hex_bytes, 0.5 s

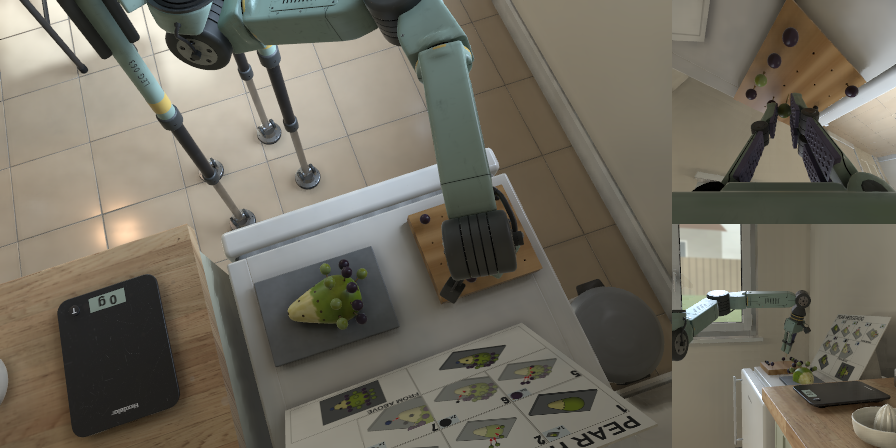R 183 741 216, 25 93 27, -81 4 58, 15. Base. Camera 1699, -6 94 32, 100 6 0

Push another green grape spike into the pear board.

99F89E6FC5ABA53ABAE73800800800
